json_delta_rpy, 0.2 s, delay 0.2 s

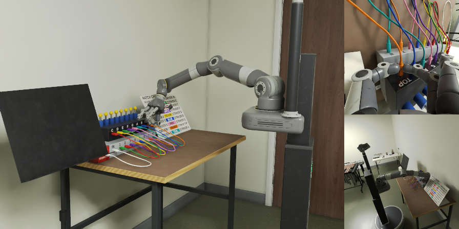R 761 -123 106, 8 58 -81, 12 80 58, 5, tips 0 -17 157, 30 99 175, 0 11 159, -30 94 176. Base. Camera -202 1986 545, 36 -92 -16, -93 -37 1

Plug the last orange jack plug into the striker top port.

{"arm": {"position": {"x": 3.9, "y": -0.4, "z": 0.2}, "grip": 0.00}}
